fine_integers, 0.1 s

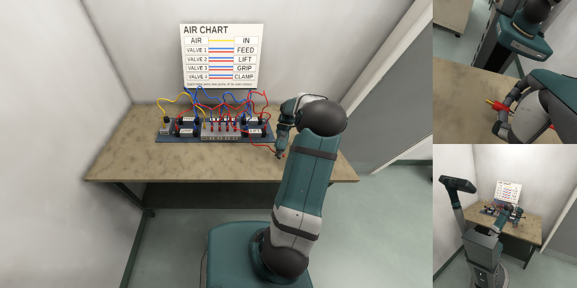R 459 -154 879, -8 -15 -99, -86 51 -1, 0, tips 18 35 106, 19 56 107, 6 44 63. Base. Head 0 49. Camera 18 172 1473, 66 0 -75, -1 -100 0
45870,-15430,87924,14748,-26019,1344,2,1795,3519,10576,1880,5645,10734,647,4396,6330,0,0,0,-72,8486

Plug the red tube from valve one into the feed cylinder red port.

45872,-15425,89616,14725,-26035,1313,29,2039,5553,9268,2282,3708,9372,645,4397,6318,5,0,-3,-84,8490
